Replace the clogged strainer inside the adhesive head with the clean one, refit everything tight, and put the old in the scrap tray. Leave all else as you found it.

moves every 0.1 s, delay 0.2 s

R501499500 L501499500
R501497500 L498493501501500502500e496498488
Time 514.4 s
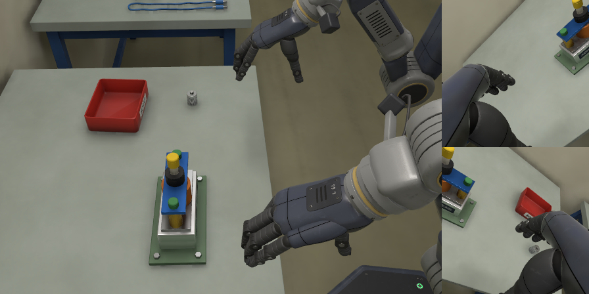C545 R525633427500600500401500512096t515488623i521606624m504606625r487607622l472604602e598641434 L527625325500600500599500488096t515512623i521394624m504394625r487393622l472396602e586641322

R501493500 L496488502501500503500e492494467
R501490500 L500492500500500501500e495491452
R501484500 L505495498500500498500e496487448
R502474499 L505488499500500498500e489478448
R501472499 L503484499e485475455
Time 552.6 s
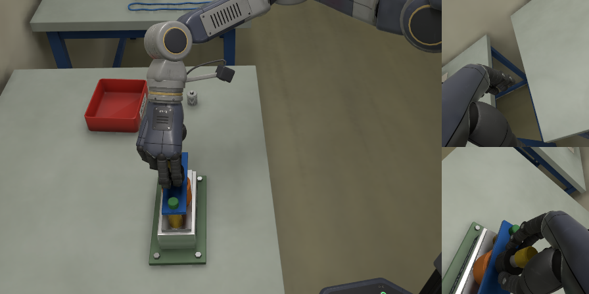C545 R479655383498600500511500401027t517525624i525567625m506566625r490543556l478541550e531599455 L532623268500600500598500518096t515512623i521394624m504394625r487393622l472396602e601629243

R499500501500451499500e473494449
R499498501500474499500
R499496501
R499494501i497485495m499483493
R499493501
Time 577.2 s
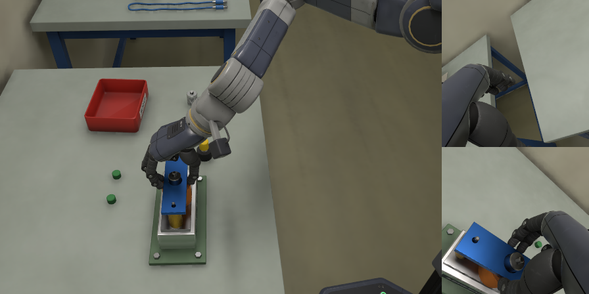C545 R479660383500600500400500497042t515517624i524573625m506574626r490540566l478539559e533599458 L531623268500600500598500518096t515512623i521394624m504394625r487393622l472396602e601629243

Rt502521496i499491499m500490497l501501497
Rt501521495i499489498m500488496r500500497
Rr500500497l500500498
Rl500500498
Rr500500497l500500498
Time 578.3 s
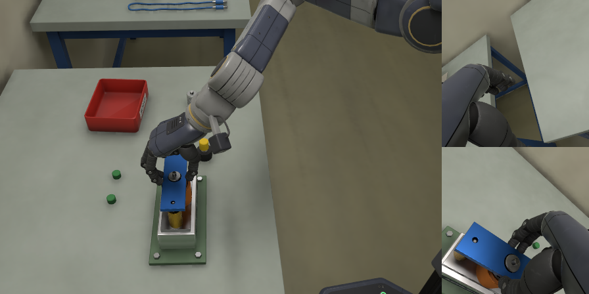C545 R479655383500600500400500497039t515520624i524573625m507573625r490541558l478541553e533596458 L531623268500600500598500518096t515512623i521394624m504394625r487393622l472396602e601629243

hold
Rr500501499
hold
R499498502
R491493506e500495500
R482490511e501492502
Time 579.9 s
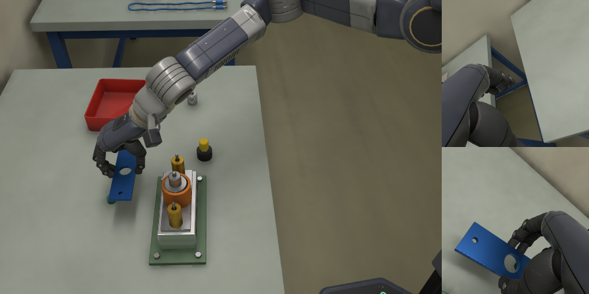C545 R448674399500600499400500498039t515520624i523573625m506573625r490542556l478542551e531607453 L531623268500600500598500518096t515512623i521394624m504394625r487393622l472396602e601629243

R490519506
R497511502
R500505500e498500496
R501501500
hold
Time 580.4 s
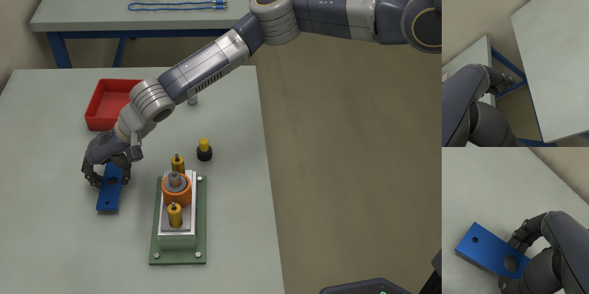C545 R441686403500600499400500498039t515520624i523573625m506573625r490542556l478542551e530612448 L531623268500600500598500518096t515512623i521394624m504394625r487393622l472396602e601629243

hold
Rt501516497i500492499m500492498r500501500
Rt500505499i500497499m500497499
Rt500499500i500501500m500501500r500499500
Rt500498500i500502500m500502500r500499500
Rt500497500i500504500m500503500
Rt500496500i500504500m500504500
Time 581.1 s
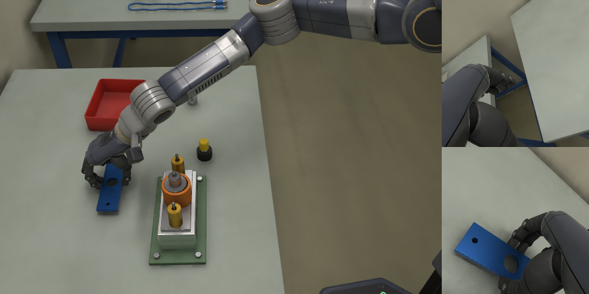C545 R441686403500600499400500498042t515517624i524575625m506575625r490542556l478542551e529611448 L531623268500600500598500518096t515512623i521394624m504394625r487393622l472396602e601629243

Rt500494500i500506500m500507500r500500503l500498504
Ri500505500r500499504l500499503
Rr500499508l501498506
Rt500499500l500500503
R502497500499501500500t500506500i500495500m500496500r500499505l501499505
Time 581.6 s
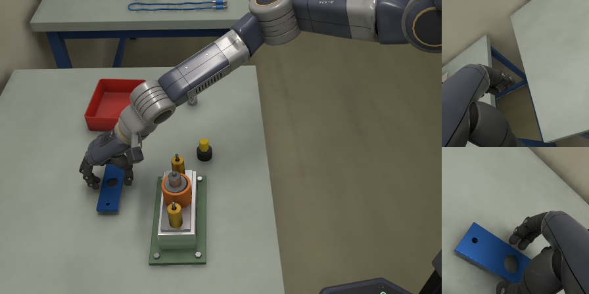C545 R441686403500600499400500498056t515511624i524582625m506582625r490541561l478540555e529611448 L531623268500600500598500518096t515512623i521394624m504394625r487393622l472396602e601629243

R504485500499505500500t500513500i500488500m500488500
R507471499500511499500i500488500
R517465497501525499500t501503500i500499500m500499500
R526464496501538499500t501509498i499497499m500497499r500501498l500500499
R527466496500544500500t500499500i499500500m501500500r500501500l500500501
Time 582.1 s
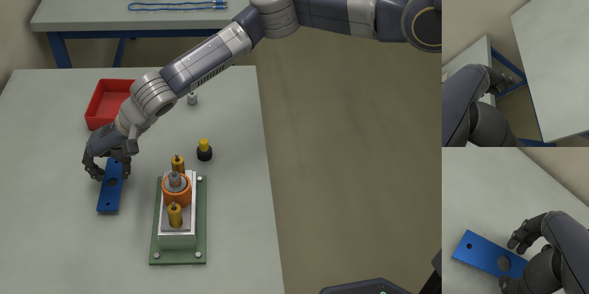C545 R445676403500600499402501519034t515522624i524571625m506572625r490540566l479539559e529607450 L531623269500600500598500518096t515512623i521394624m504394625r487393622l472396602e601629243

R526471496500545500500t500506499i500494499m500494499r500500499l500500499
R526474496501545499500t500499501i501499501m500498501r500500501l500500501e483492473
R527476496501546499500t500504500i500499500m500498500l500500499e484493471
R531478496501546499500t501512498i499496500m500495499r500500498l500500498e486496471
R535480495500544498500t500499500i500499500m500499500r500500501l501500500e487490474
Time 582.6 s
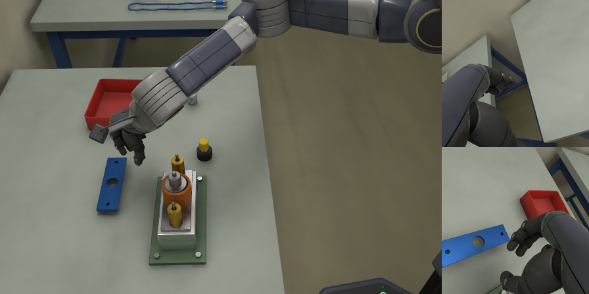C545 R459660401499600499450500587029t515526624i524569625m506570625r490540565l478539559e522603439 L531624268500600500598500518096t515512623i521394624m504394625r487393622l472396602e601629243

R537482494500540498500i500501501m500501501e490476483
R537485495500535499500m500503501e491461488
R529492497501522499500i500501500l500500501e496468495
R518497498500510499500e498485498
R509500499e500495499
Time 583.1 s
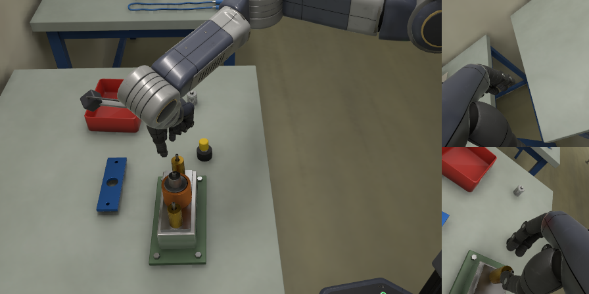C545 R477651398499600500515500599029t515525624i523569626m506569625r490540566l479539559e518590433 L531624268500600500598500518096t515512623i521394624m504394625r487393622l472396602e601629243

hold
R501500501500500499500
hold
R502501500
R502509500e499499496
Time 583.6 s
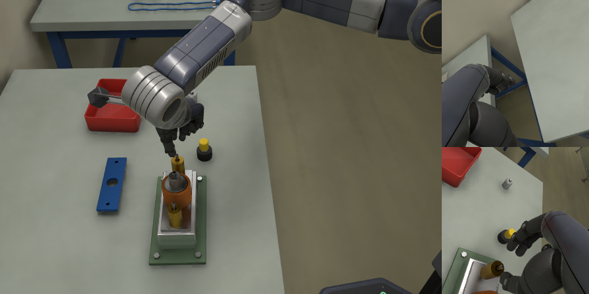C545 R479651398500600500518500598029t515525624i523569625m506569625r490540566l479539560e518589433 L531623268500600500598500518096t515512623i521394624m504394625r487393622l472396602e601629243

R502517500e498497494
R502520501e498497494
R502519501e498499494
R501514501e498503495
R501509501e499503497
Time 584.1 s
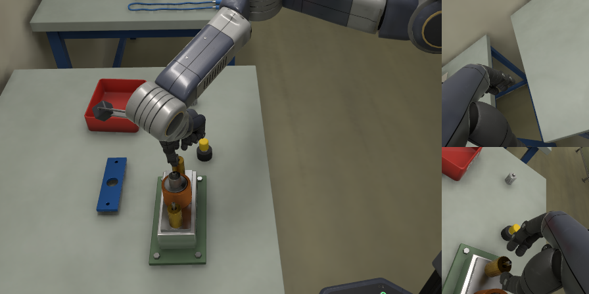C545 R480660398500600500518500598029t515525624i523569625m506569625r490540566l479539560e518588431 L531624268500600500598500518096t515512623i521394624m504394625r487393622l472396602e601629243

R501504501e499503498
hold
hold
Rt500503500i500496500m500496500
Rt500504500i500495500m500495500
Rm500495500
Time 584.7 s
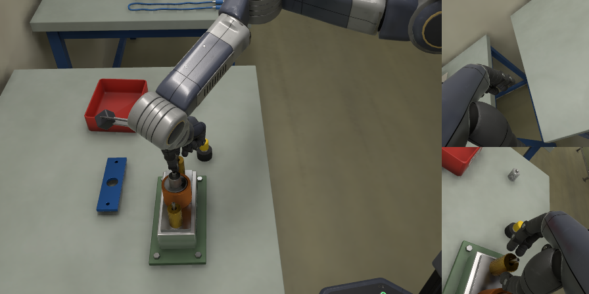C545 R479663398500600500518500598029t515525624i523569625m506569625r490540566l479539560e518589430 L531623268500600500598500518096t515512623i521394624m504394625r487393622l472396602e601629243

Rt500504500i500495500m500495500
R501500501t500498500i500495500m500495500
Ri500495500m500495500
Rt500501500i500499500m500499500
Rt501512498i499495498m500496498r500500499l500500499
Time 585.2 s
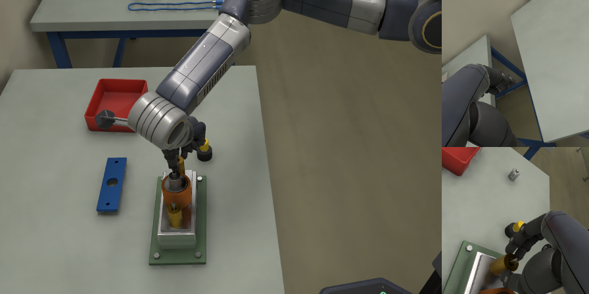C545 R479663398500600500518500598020t515527624i524562626m506562626r490540566l479539560e518589431 L531624268500600500598500518096t515512623i521394624m504394625r487393622l472396602e601629243

Rt502523493i498490496m499491495r500500497l500500497
Rt503529490i498486495m499487494l501500497
Ri498486495m499488494r500500497
R501499501500496500500t503528489i498484494m500486493r500500497l501501497
R501499501500475500500t503529489i497484494
